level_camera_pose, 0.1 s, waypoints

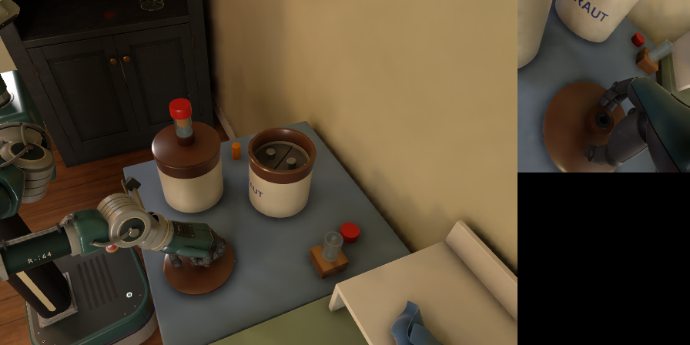R -122 695 420, -1 100 0, 94 0 34, 60, tips 15 9 124, 24 84 125, 6 84 125, -10 40 66, -21 39 59. Camera 1491, 1 72 69, 100 -1 0
R469674355499600500594500534060t500500500i500500500m500500500r500500500l500500500

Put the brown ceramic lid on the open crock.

R469674355499600500594500534052t500506500i500494500m500494500l499500500
